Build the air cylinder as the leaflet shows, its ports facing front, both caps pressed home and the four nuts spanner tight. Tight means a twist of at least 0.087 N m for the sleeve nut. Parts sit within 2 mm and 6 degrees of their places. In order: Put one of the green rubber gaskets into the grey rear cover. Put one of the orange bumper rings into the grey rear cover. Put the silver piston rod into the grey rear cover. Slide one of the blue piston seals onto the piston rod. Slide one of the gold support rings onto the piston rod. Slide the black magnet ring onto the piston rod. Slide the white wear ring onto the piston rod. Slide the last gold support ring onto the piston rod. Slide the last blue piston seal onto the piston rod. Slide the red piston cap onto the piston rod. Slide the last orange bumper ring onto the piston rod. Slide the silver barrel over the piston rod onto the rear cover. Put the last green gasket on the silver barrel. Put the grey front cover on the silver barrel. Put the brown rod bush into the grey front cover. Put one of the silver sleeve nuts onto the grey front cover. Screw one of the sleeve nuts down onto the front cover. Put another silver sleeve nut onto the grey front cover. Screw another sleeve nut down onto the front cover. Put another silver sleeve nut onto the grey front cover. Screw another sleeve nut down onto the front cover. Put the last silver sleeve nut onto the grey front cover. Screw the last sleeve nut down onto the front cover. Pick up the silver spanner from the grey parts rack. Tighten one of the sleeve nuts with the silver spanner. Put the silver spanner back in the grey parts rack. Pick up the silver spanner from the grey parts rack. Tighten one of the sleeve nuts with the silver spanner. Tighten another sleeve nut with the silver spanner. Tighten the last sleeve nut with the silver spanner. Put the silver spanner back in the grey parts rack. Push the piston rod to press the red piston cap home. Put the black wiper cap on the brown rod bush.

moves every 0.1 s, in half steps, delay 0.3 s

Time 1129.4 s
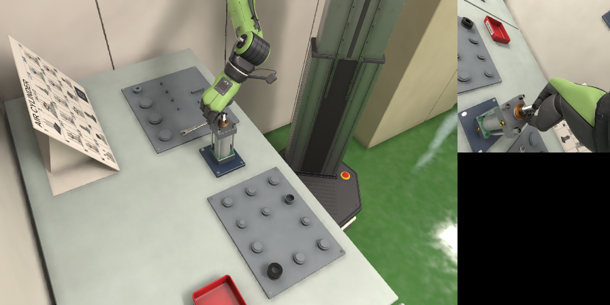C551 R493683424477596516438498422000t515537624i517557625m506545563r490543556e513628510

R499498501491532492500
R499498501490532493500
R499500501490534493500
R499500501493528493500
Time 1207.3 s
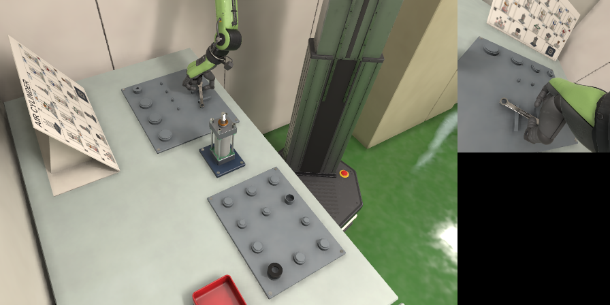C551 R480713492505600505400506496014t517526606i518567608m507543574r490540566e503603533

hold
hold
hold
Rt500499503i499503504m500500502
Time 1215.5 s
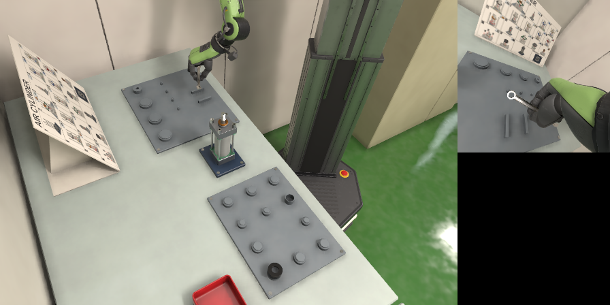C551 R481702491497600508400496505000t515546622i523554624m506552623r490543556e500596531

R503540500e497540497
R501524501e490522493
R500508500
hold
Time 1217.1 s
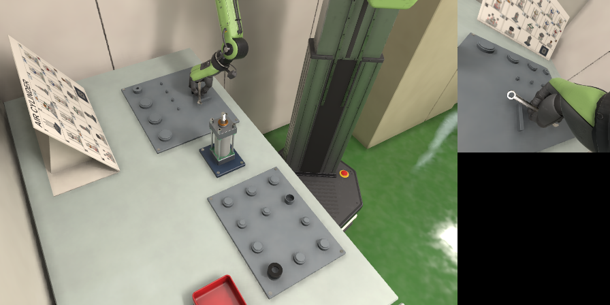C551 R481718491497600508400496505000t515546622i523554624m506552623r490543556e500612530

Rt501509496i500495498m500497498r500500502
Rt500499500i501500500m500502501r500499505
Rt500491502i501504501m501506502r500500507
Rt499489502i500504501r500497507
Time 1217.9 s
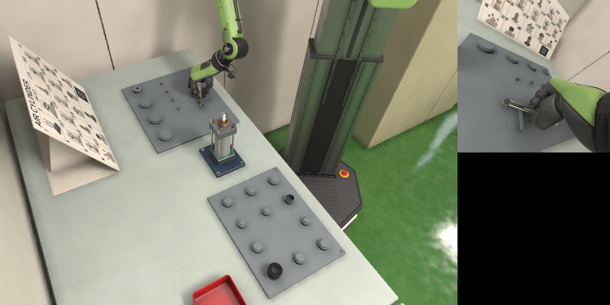C551 R481718491497600508400496505007t515536624i524558625m507558625r490540565e500612530

hold
Rt500497500i500502500m500502500
Ri500502500
Rt500497500i500503500m500502500
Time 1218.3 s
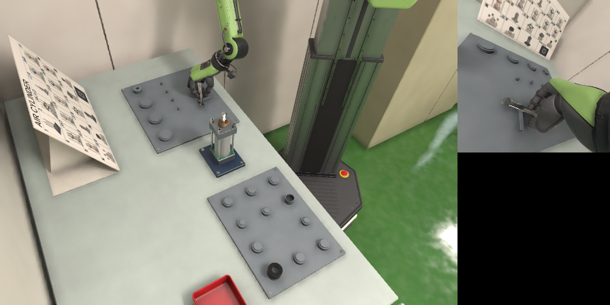C551 R481718491497600508400496505012t515533624i524561625m507561625r490540566e500612530

Rm500502500
Rm500503500
hold
hold
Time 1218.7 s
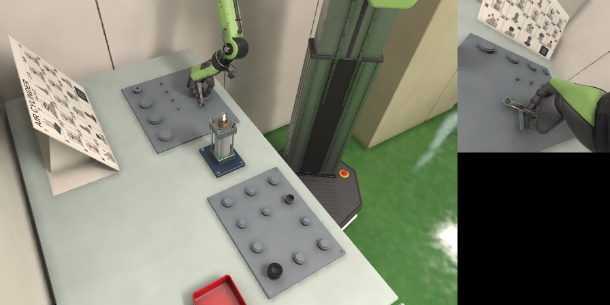C551 R481718491497600508400496505018t515530624i524563625m507563625r490540566e500612530

Rm499502501
Rt500497500i500503500m499504501
Rm499505501
Ri500502500
hold
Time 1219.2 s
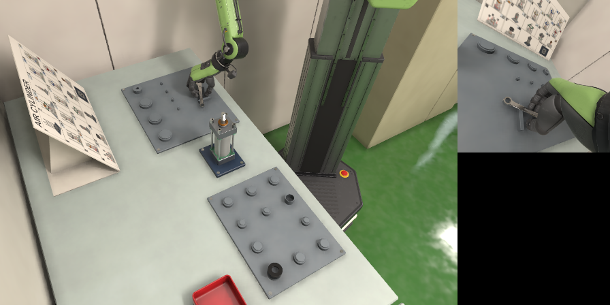C551 R481718491497600508400496505019t515530624i524564625m506564625r490540566e500612530

Rm500504501
Rm500504501
hold
Rm500505501
R499498501
R499496501
R499496501
Rm501502501
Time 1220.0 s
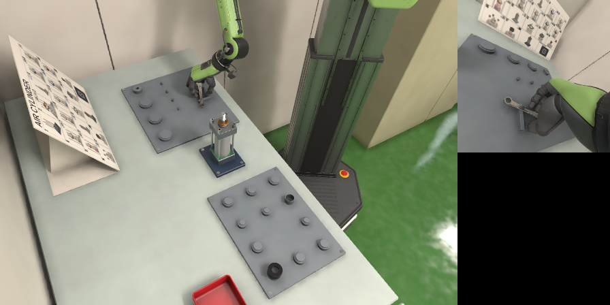C551 R481718491497600508400496505025t514527624i524567625m506567625r490540566e499612530

hold
Rm501502501
Rm500501501
Rt501502500i500497500m500498500
Rt501504500i500495500m499495500
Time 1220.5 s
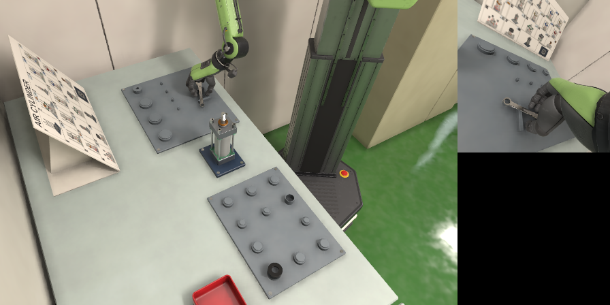C551 R481717491496600508400496505025t514527624i524567625m507569625r490540566e499612530

Rm499494499
Rt500503501i500495500m500494500
Rt500503501i500495500m500495500
Rt500504500i500495500m500495500
Rt500506500i500495500m500494500
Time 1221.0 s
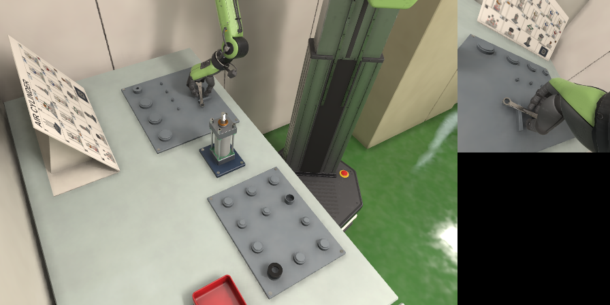C551 R481717491496600508400496505016t515531624i524561625m506563625r490540566e499612530

Rt500506500i500495500m500494500
Rt500501500i500497500m500499500
R500500500t500506498i499498499m500498498r500500499
Rt501509496i499497498m499496497r500500497
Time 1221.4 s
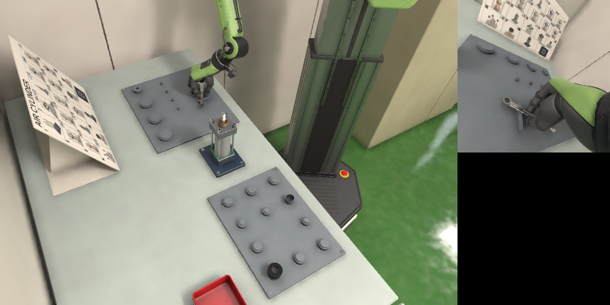C551 R481717491496600508400496505008t515534625i524556626m507557626r490540566e499612530

Rt501509497
Rt501510497i499495498m500495498r500500497
Rr500500497e504500504
R500492500i499494499r500500497
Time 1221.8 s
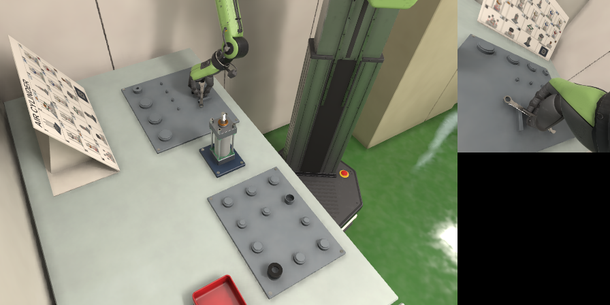C551 R481718491497600508400496505007t515535624i524556625m506557625r490540564e499612530

R500484500e501486501
R500480500t500504499r500501497e503482503
Rt500503499
R501496499
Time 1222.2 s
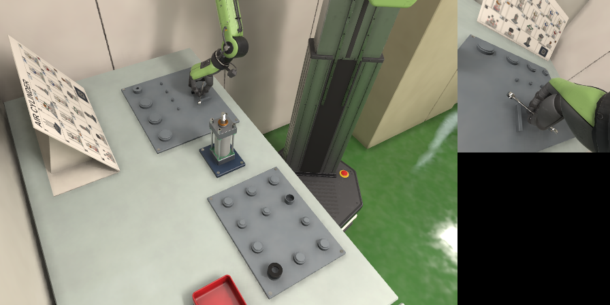C551 R481716491497600508400496505000t516540623i524553625m507554624r490540560e499610530

Rt500504499r500501499
hold
hold
hold
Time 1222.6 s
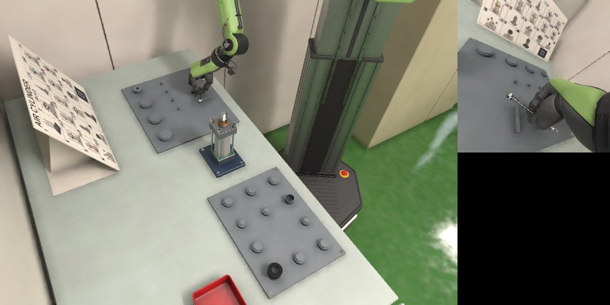C551 R481715491497600508400496505000t516540623i523552625m507554624r490541558e500609530

Rm499497500
hold
hold
hold
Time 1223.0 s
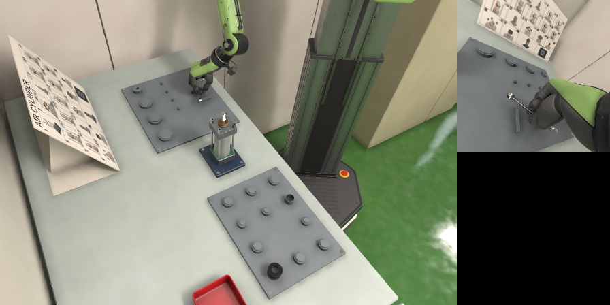C551 R481714491497600508400496505000t516540623i523552625m506554625r490542558e500609530

hold
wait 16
Rt500505499i499497499
hold
hold
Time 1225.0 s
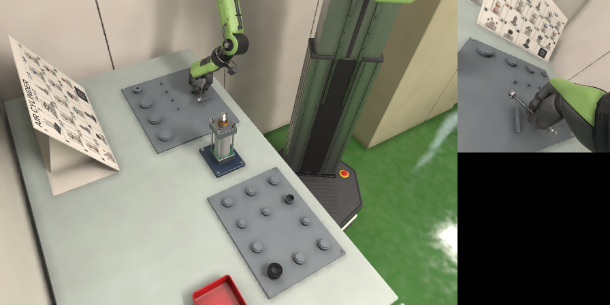C551 R481715491497600508400496505000t515540623i523552625m506553625r490542558e500609530

hold
Rm500497498
hold
hold
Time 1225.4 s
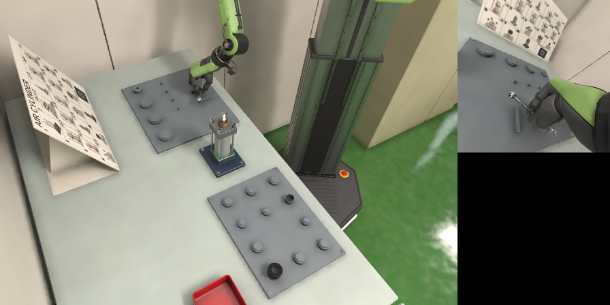C551 R481715491497600508400496505000t515540624i523552625m506553625r490542558e500609530

hold
hold
hold
hold
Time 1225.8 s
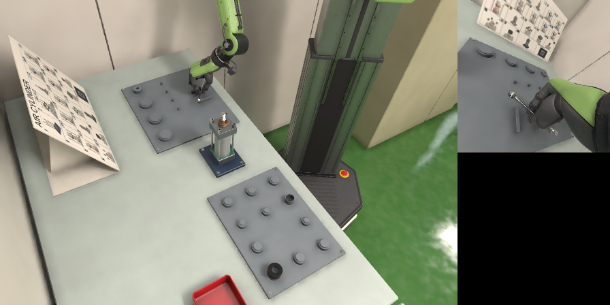C551 R481715491497600508400496505000t515540624i523552625m506553624r490542558e500609530

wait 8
Rt500506498i500496499m500498500
hold
hold
hold
hold
hold
hold
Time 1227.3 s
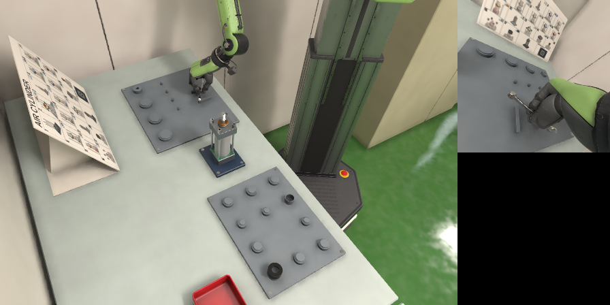C551 R481715491497600508400496505000t515540624i524551625m506553625r490542558e500609530

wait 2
R500496500
R500484500e499486499
R500474500e500474500
R500472500e501474501
R500484500
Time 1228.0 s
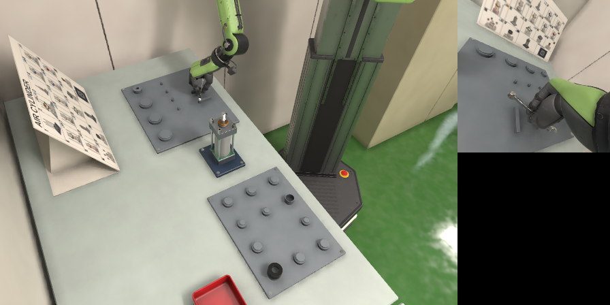C551 R481714491497600508400496505000t515540624i524551625m506553625r490542558e499607530

hold
hold
R495500493500498500500
R488500484499496501500
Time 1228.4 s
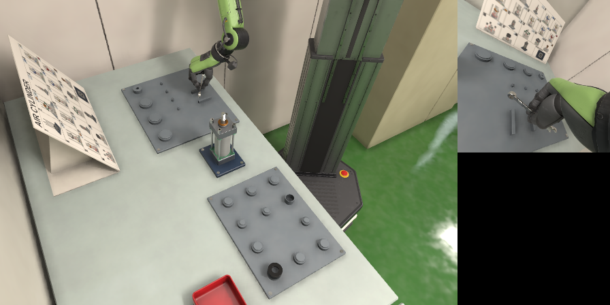C551 R481710491497600508400496505000t515540624i524551625m506553625r490542558e500604530

R480500471499492501500
R474502463499488501500t501506498m500496498
R469502456499484501500
R466502454499482501500
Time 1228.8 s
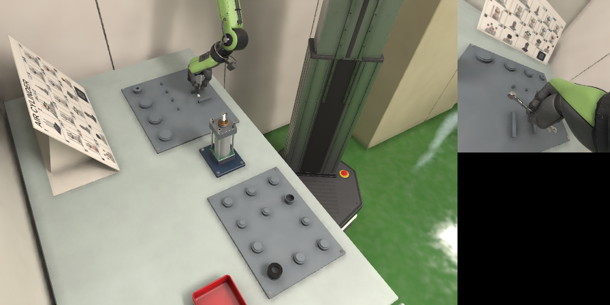C551 R479710489496600507400496503000t515540624i524551625m506553625r490542558e499604529

R465500452499482501500
R465500452499482501500
R466498451499480501500
R465498450499480501500
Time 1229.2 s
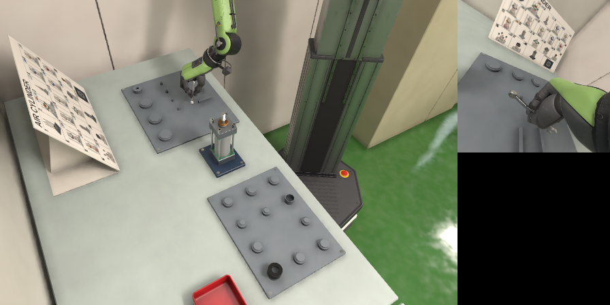C551 R473711480495600506400495492000t515540624i524551625m506552625r490542558e498606525

R465498450499478501500
R468498449499476501500
R470496449499474501500
R472496451499472501500
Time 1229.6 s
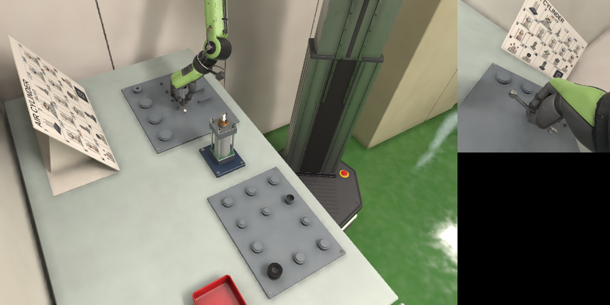C551 R465711470493600504403494478000t515540624i524551625m506552625r490542558e496608521

R473494455497472500500
R478494459497472500500
R482496463499472499500
R485496465499470499500
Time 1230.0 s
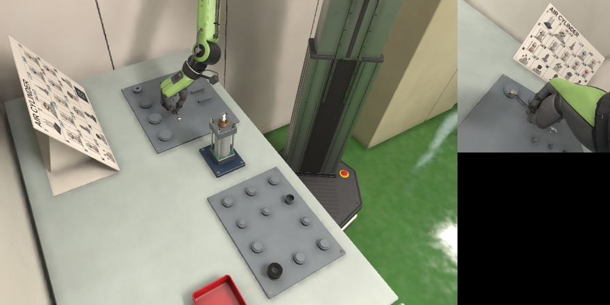C551 R459711460492600502409494459000t515540624i524551625m506552625r490542558e495609517

R489496471499472501500
R491494474499472501500
R494494476497472500500
R496494480497472500500
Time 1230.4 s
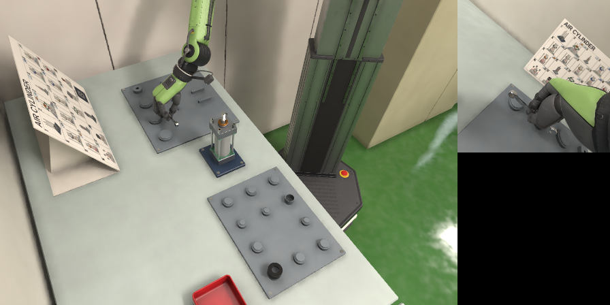C551 R456710453493600500419494441000t515541624i524551625m506552625r490542558e495609515

R498496485497472500500
R499496486497470500500
R501494487497472500500
R502492489497472500500
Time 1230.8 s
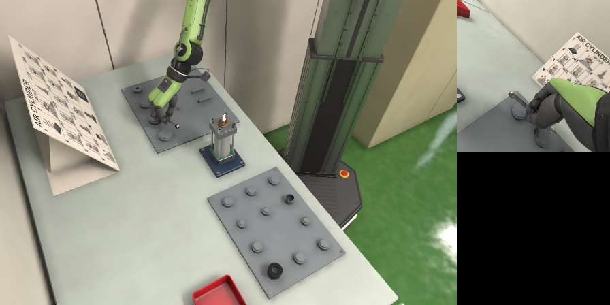C551 R455709448493600497433493426000t515541624i524551625m506552625r490542558e494608513

R505490491497472500500
R505490494499472501500
R507490495499472501500
R508490500497472500500
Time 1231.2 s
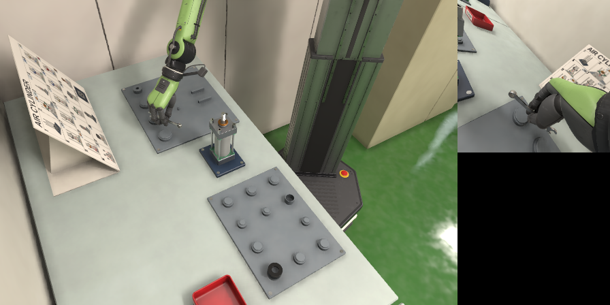C551 R455707446494600494450492414000t515541624i524551625m506552625r490542558e493608512

R509490502497472500500
R510490504497472500500
R510488504497472500500
R512486505497472500500
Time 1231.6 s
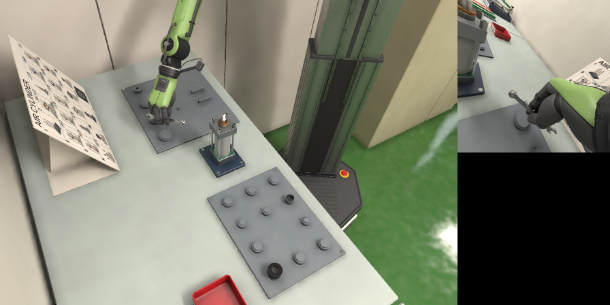C551 R456705445495599491469490406000t515541624i524551625m506552625r490542558e492606512

R512484508497470500500
R512484511497470500500
R513484512497472500500
R513484512499472499500
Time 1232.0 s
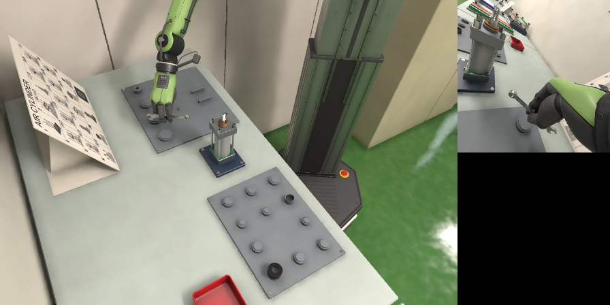C551 R458703446496599489489488401000t515541624i524551625m506552625r490542558e491603511

R514484515499472499500t502506499m500498499
R514484515499472499500
R514480515499472501500
R514480515499472501500t501507498i498495499m500497499
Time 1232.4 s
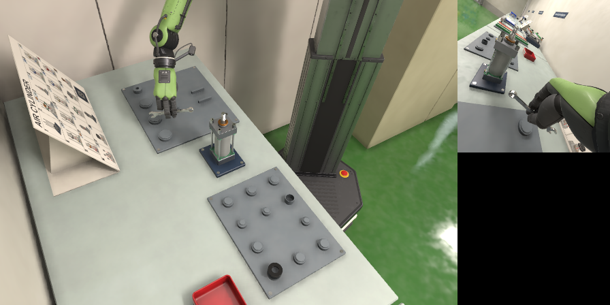C551 R461700448499599486510487401000t515541624i524551625m506552625r490542558e490601510

R514480518499472499500
R512482519499472499500
R511480518499472499500
R511480518500470500500
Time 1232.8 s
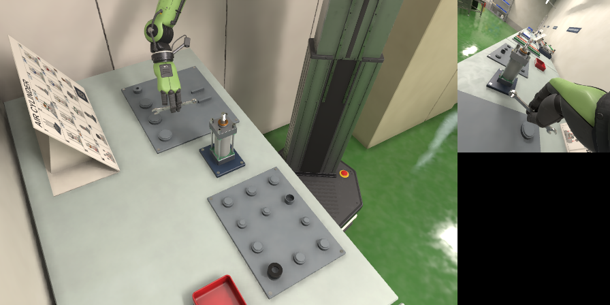C551 R464696451502599485530485406000t516541624i524551626m507552625r490542558e488597509

R511480518500470500500
R512480519499472499500
R511480518499472499500
R511480521499470499500
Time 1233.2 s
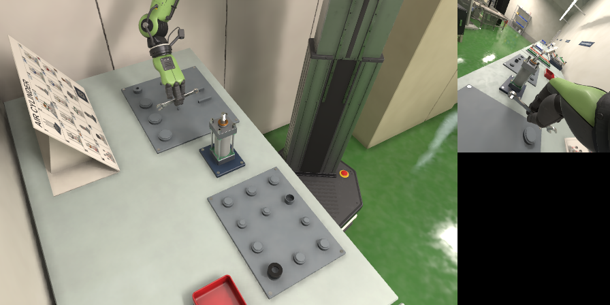C551 R466692455505599485549485414000t516541624i523551626m507552625r490542558e487593506

R510478519499470499500
R510478519499472499500
R509480516499474499500
R509482516499476499500
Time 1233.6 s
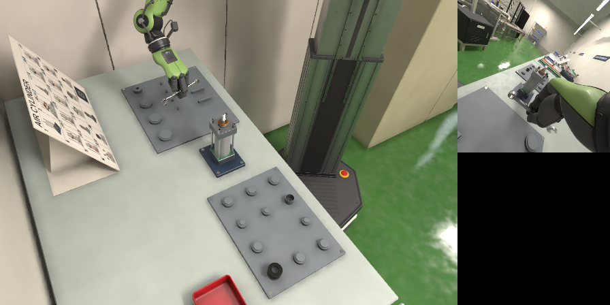C551 R468688459508599485566483426000t516541624i523551626m507552625r490542558e486590504

R506484514499482499500
R505488510499486499500
R503494505
hold
